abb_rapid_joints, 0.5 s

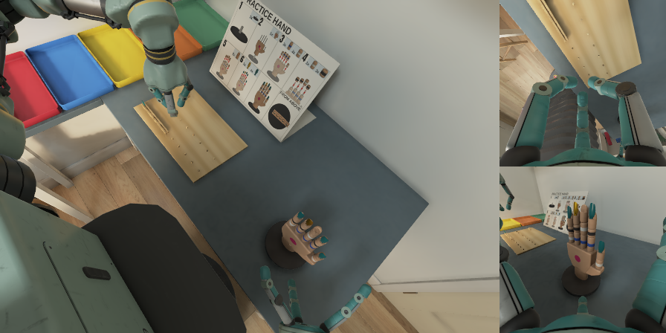R joints -26 42 -11 141 47 -12 110, 356 -145 164, 76 65 0, 56 -66 -50, 142, tips 0 -109 127, 96 55 129, -96 55 129. L joints 101 74 -97 125 -122 111 14, 371 363 195, 0 0 -100, 100 -1 0, 20, tips 0 18 146, 16 -9 147, -16 -9 146. Torso joints 360. Base. Camera 199 -54 690, 38 29 -88, 75 -65 11
T_ROB_R: MoveAbsJ [-26.2,41.9,-10.8,140.6,47.2,-11.5,109.7], vmax, fine, tool0;
T_ROB_R: g_MoveTo 142.1;
T_ROB_R: Set_thumb [0.0,-109.1,127.4];
T_ROB_R: Set_index [95.6,55.3,128.6];
T_ROB_R: Set_middle [-95.6,55.3,128.6];
T_ROB_L: MoveAbsJ [100.9,73.6,-97.0,124.7,-121.6,110.9,14.1], vmax, fine, tool0;
T_ROB_L: g_MoveTo 20.1;
T_ROB_L: Set_thumb [0.0,18.0,146.5];
T_ROB_L: Set_index [15.5,-9.0,146.8];
T_ROB_L: Set_middle [-15.6,-9.2,146.4];
Set_torso [359.5];
Set_base [0.0,0.0,0.0];

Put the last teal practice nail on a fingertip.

T_ROB_R: MoveAbsJ [-26.1,41.9,-10.8,140.6,47.2,-11.6,109.7], vmax, fine, tool0;
T_ROB_R: Set_thumb [0.0,-109.2,127.3];
T_ROB_R: Set_index [95.3,55.0,128.9];
T_ROB_R: Set_middle [-95.3,55.0,128.9];
T_ROB_L: MoveAbsJ [98.3,86.3,-99.1,112.4,-124.8,107.9,-8.7], vmax, fine, tool0;
T_ROB_L: g_MoveTo 19.7;
T_ROB_L: Set_thumb [0.0,18.1,146.5];
T_ROB_L: Set_index [15.7,-9.0,146.8];
T_ROB_L: Set_middle [-15.7,-9.3,146.4];
Set_base [-0.1,0.1,0.0];
